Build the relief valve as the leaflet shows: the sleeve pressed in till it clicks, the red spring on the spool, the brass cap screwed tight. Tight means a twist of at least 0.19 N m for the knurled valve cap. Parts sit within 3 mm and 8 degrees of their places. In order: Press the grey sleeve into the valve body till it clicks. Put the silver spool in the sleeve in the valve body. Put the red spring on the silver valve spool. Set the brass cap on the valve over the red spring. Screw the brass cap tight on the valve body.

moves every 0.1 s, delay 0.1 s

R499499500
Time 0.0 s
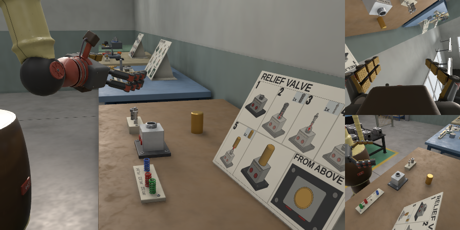C516 R465532471542507590416465542132e400430429

R499500504
R498502509499499500500
R497505517496497499500
R497508524493494497500
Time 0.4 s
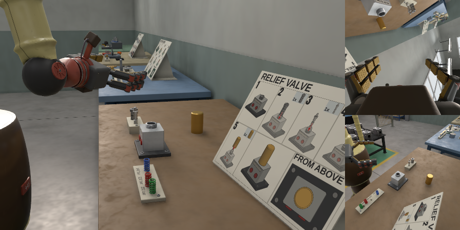C516 R465533475541509591415467541132e400430431

R496508527489492496500
R496508526486490495500
R496507525485489495500
R496507524485488495500
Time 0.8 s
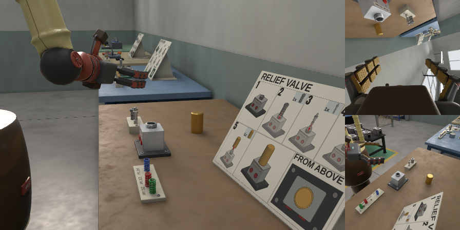C516 R463537486528523593408479533132e399427438

R497506523485488494500
R497506523485488494460
R496507524485488495460
R496507523485489495460
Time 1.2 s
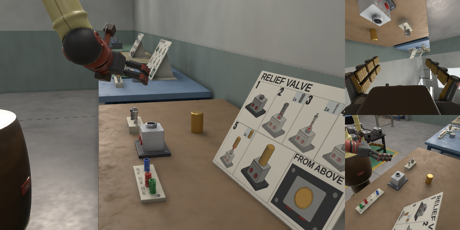C516 R463541496514541590402493519132e397424446

R496506523485489495500
R497506523485489494500
R497506523485488494500
R496506522485488495460
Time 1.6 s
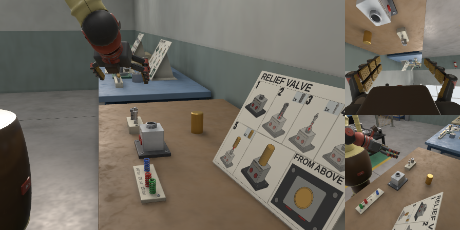C516 R461545507504560580400503502118e393421453

R497506522485489495460
R497506522485489495460
R497506522486489494460
R496507522486488494460
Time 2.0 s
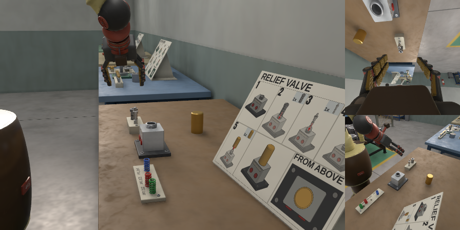C516 R461548517496576565402509484082e392419460

R497506522485488494466
R497506522485489495500
R497506522486489495500
R497507522486488495500
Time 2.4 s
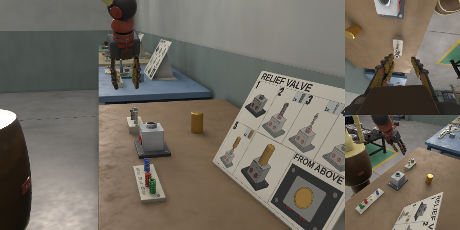C516 R460552526493589546407510465048e392418468

R497507522486488494500
R497507521486489494500
R496507521486489494500
R497507521486488495500
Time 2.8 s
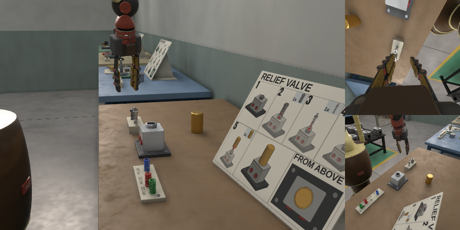C516 R459556536494597525415508447048e394420478

R497508522485488495500
R498510523485489495500
R497514526488491495500
R496518528493493497500
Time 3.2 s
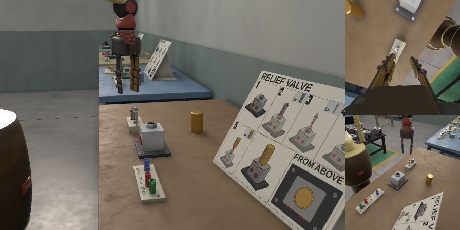C516 R459561547499600503425501433048e397424491

R497517524497496498500
R498514514
R498509505
R498504501
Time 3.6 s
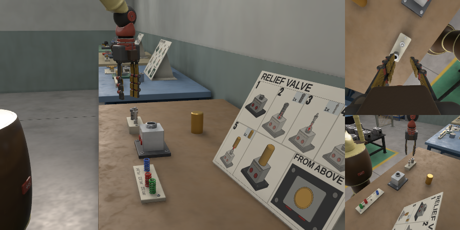C516 R458568554500600500428500431048e400429498

R499501500
R499500499500500500500
hold
hold
